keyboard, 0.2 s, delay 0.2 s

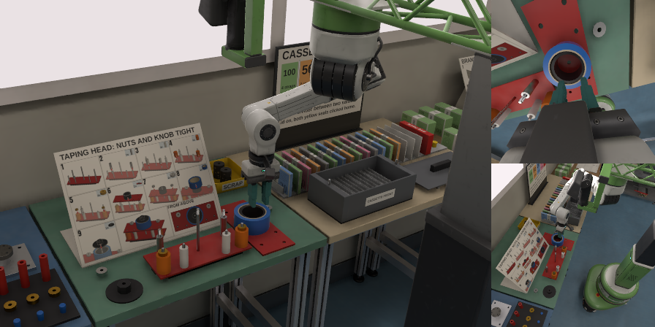R 66 832 1401, 0 100 0, 91 0 41, 30. Base. Camera 931, 2 46 89, 100 -4 0

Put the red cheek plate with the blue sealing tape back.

> d3 f10 w6 q1
